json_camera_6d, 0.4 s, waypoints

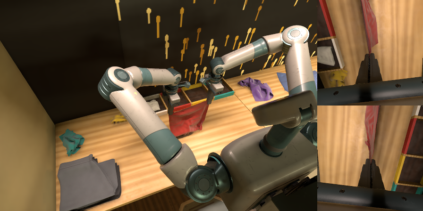R 302 -23 1190, 1 68 73, -33 -69 65, 2. L 67 39 1136, 1 68 73, 33 69 -65, 2. Base. Camera 1097, -1 -68 -73
{"right": {"position": [0.302, -0.023, 1.190], "rotation": [-0.943, 0.249, -0.219, -0.331, -0.687, 0.647], "gripper": 0.002}, "left": {"position": [0.067, 0.039, 1.136], "rotation": [0.943, -0.252, 0.219, 0.334, 0.685, -0.647], "gripper": 0.002}, "base": [0.000, 0.000, 0.000]}

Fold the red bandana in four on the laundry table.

{"right": {"position": [0.292, -0.024, 1.239], "rotation": [-0.944, 0.250, -0.217, -0.331, -0.690, 0.644], "gripper": 0.000}, "left": {"position": [0.056, 0.038, 1.187], "rotation": [0.943, -0.253, 0.218, 0.333, 0.688, -0.644], "gripper": 0.000}, "base": [0.000, 0.000, 0.000]}
